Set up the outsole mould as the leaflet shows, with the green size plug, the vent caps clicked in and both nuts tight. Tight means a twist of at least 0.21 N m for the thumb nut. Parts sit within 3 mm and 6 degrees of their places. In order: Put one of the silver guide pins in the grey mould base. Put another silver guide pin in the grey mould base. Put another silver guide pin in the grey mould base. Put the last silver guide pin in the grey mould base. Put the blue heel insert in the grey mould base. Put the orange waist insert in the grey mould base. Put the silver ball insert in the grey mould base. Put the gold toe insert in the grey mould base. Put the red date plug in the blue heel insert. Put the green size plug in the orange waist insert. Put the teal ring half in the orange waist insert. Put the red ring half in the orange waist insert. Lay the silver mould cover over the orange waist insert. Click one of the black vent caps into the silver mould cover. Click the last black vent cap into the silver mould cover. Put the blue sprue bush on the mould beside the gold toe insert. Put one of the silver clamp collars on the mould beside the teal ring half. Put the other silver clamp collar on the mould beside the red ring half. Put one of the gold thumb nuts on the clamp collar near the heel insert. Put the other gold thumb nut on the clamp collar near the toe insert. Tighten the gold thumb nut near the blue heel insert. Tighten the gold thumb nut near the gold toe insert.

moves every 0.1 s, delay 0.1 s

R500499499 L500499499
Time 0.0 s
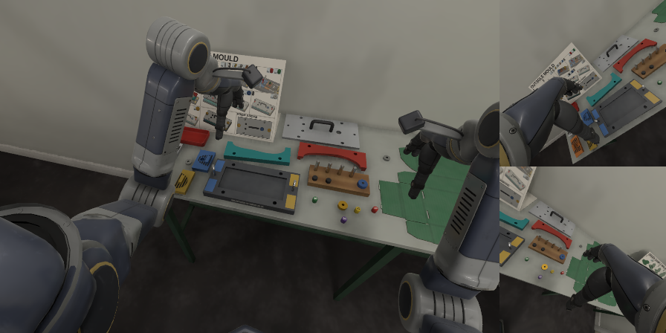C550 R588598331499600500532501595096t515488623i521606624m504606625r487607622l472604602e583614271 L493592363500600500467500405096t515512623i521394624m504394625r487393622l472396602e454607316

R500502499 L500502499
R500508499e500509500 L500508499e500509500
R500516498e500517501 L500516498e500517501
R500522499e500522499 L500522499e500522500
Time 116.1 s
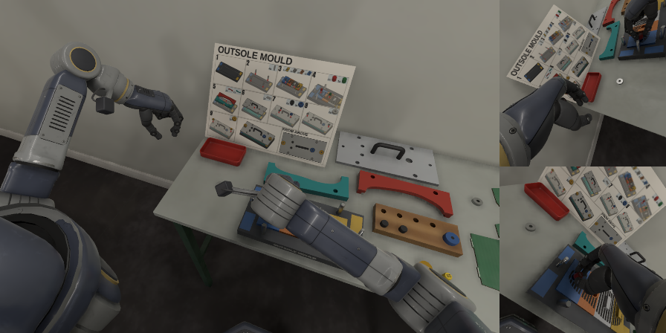C550 R519635331499600500520500598008t515534625i524557626m507557625r490543556l478541551e581613273 L449611370500600500410500456024t515473625i523434625m507434625r490460566l479461559e407594296

R501499498
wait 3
R501502499
R502505500
R502505500
R502503499
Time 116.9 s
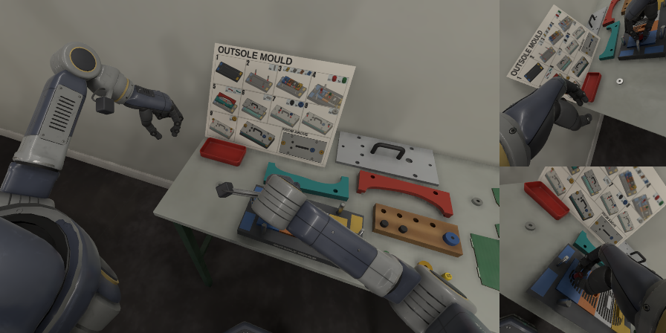C550 R520636331499600500520500598008t515534625i524557626m507557625r490543556l478541551e581614272 L449611370500600500410500456024t515473625i523434625m507434625r490460566l479461559e407594296

R501502499
R500501500
R499500500
R498500499
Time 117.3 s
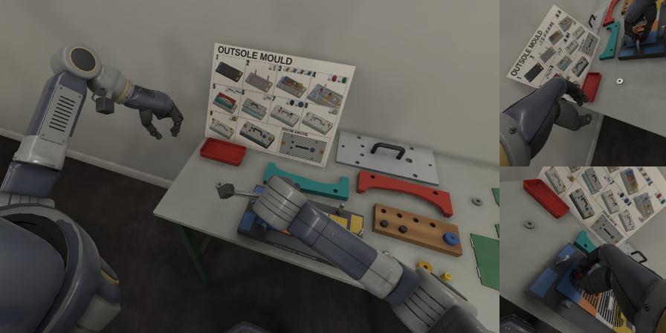C550 R520638332499600500520500598008t515534625i524557626m507557625r490543556l478541551e581614272 L449611370500600500410500456024t515473625i523434625m507434625r490460566l479461559e407594296

R499500497
R501500497
R503500498
R503501499
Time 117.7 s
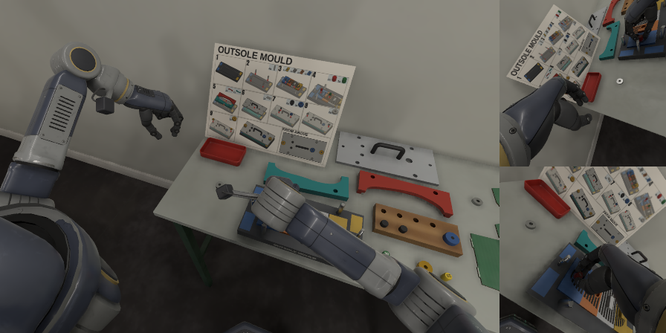C550 R519638331499600500520500598008t515534625i524557626m507557625r490543556l478541551e581614272 L449611370500600500410500456024t515473625i523434625m507434625r490460566l479461559e407594296

R501503499
R501505499
R501504499
R501501499t500506498i499496499
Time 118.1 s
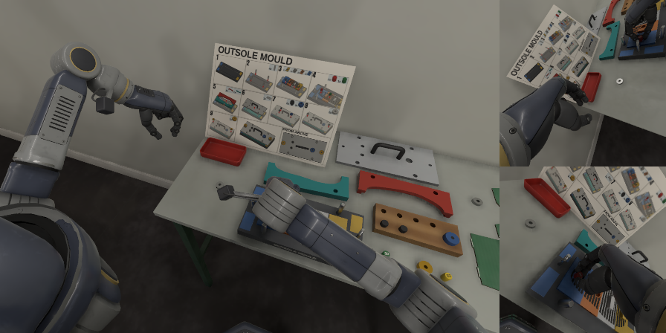C550 R520639331499600500519500598008t515534625i524557626m507557625r490543556l478541551e581615271 L449611370500600500410500456024t515473625i523434625m507434625r490460566l479461559e408594296

Rt500507498r500500501l501500501
Rt500508497i499495498
Rt500507498
Rt500506498i499496498
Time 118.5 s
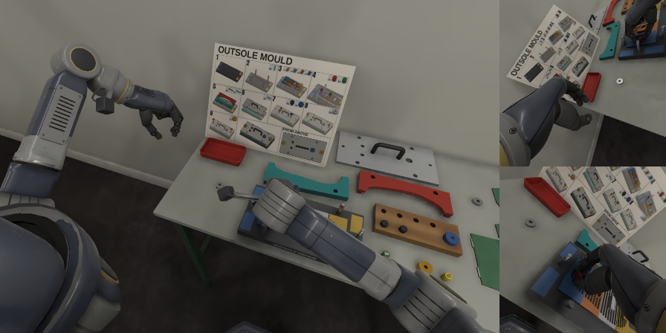C550 R520639331499600500520500598008t515533624i524557626m507557625r490543557l479541552e581615271 L450611370500600500410500456024t515473625i523434625m507434625r490460566l479461559e408594296

Rt500505499i499497499m500498499
Rt500502500i500499500m500499500
Rt500499500i500501500m500501500
Rt500498500i500502500m500502500
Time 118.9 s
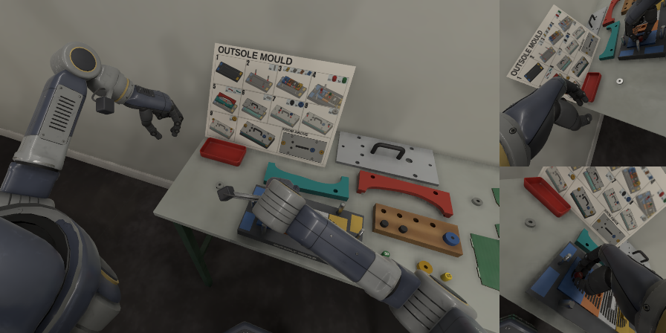C550 R520639331499600500520500598009t515533625i524558626m507557625r490543557l479541552e581615271 L449611370500600500410500456024t515473625i523434625m507434625r490460566l479461559e407594296

Rt500497500i500503500m500504500
Rt500496500i500504500m500505500
Rt500494500i500509500m500510500r500500502l500498502
Rt500497500i499507500m499510500r500498506l501498503
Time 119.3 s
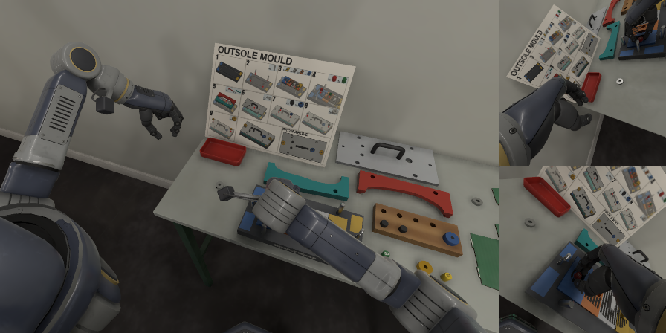C550 R520639331499600500520500598016t515530625i524561626m507561625r490543557l479541552e581615271 L449611370500600500410500456024t515473625i523434625m507434625r490460566l479461559e407594296

Rm500505500r500499504l500499505
Rr500500503l500500504
Rm500498500r500500502l500500503
hold
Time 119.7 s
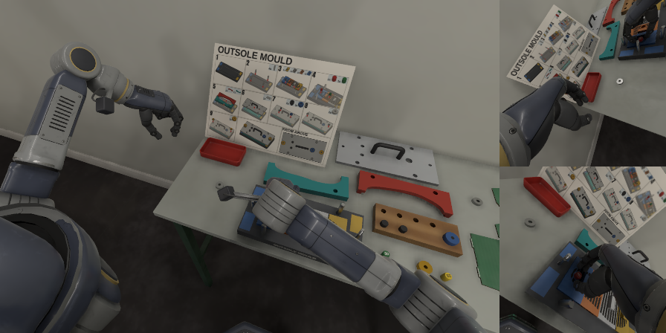C550 R520639331499600500520500598027t515526625i523568626m507569625r490542562l479540557e581615271 L449611370500600500410500456024t515473625i523434625m507434625r490460566l479461559e407594296

Rr500500502l500500502
Rr500500502
Rr500499501
R501498499r500499501
R502489499
R505480497500499500500
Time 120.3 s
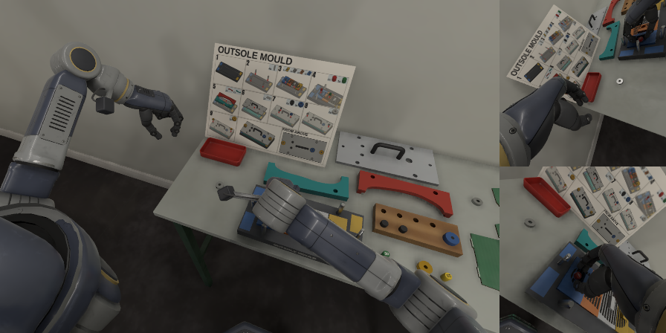C550 R520639331499600500520500598026t515526625i523568626m506567625r490541565l478539560e581615271 L449611370500600500410500456024t515473625i523434625m507434625r490460566l479461559e407594296

R517476491499496500500
R531474486500493500500t500499500m500501500e525498489
R541478482500491500500e532501479
R546484480500490500500e532505469
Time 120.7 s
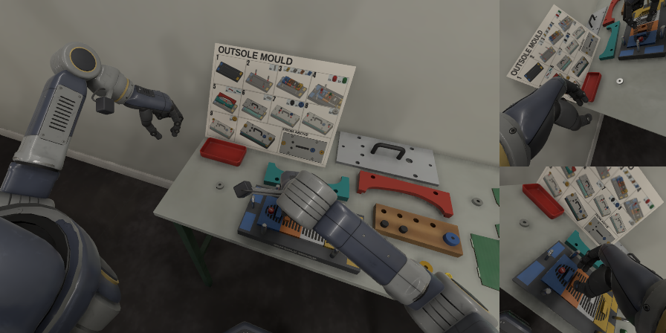C550 R529628327499600500512500599026t515526625i523568626m506568625r490541566l478539560e587613270 L450611370501600499410500456024t515473625i523434625m507434625r490460566l479461559e408594296

R547489479500490500500e529508462
R547492479499490500500e525508458
R548495479499489500500e521507455
R548498479500489500500e516507452
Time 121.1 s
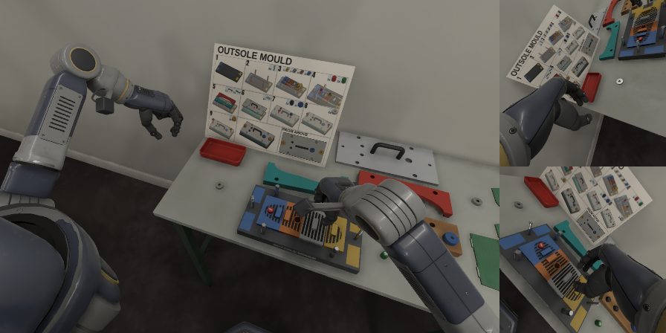C550 R550624319499600500496500600027t515525625i523568626m506568625r490541566l478539560e600617254 L449611370501600500410500456024t515473625i523434625m507434625r490460566l479461559e407594296

R548502479500489500500e509507451
R548505479500490500500e503506452
R548510479500490499500
R546515480499490499500
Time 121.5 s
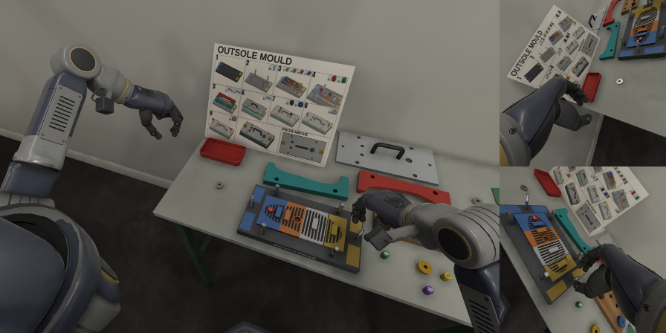C550 R571625311499600500480500598027t515525625i523568626m506568625r490541566l478539560e604620232 L449611370501600500410500456024t515473625i523434625m507434625r490460566l479461559e407594296

R538522483499491500500
R530527487500493500500
R518524492
R508518496500498499500
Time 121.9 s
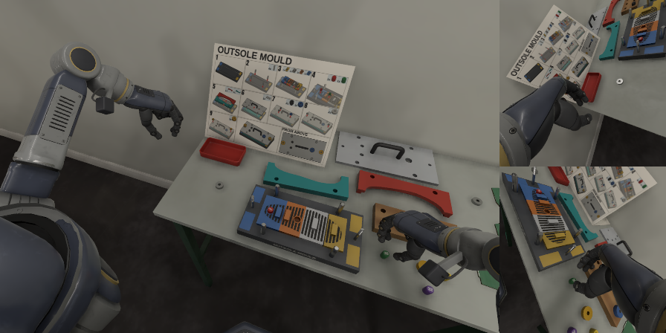C550 R586635305499600500469500595027t515525625i523568626m506568625r490541566l478539560e599623216 L449611371500600500410500456024t515473625i523434625m507434625r490460566l479461559e407594296

R503510498
R501503499
hold
hold
hold
